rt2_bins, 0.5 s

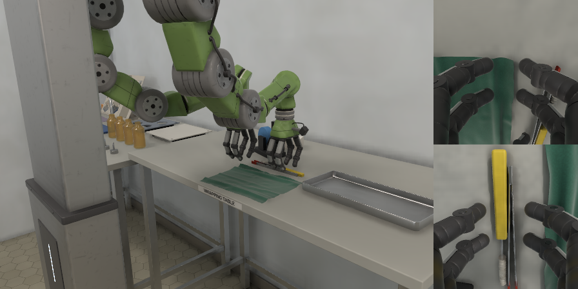R 561 -21 908, 0 -1 -100, -100 0 0, 38, tips 18 -27 147, 18 27 147, -18 27 146, -18 -27 147. L 489 112 928, 0 0 -100, 100 8 0, 24, tips 18 20 147, 18 -20 147, -18 -20 147, -18 20 147. Base. Camera -350 -847 1321, 59 76 -27, 78 -62 -4

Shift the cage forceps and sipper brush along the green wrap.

0 128 129 122 128 128 128 178 128 128 128 128 128 128 128 128 128 128 128 128 128 128 128 128 128 128 206 128 128 128 128 128 128 128 128 128 128 128 128 128 128 128
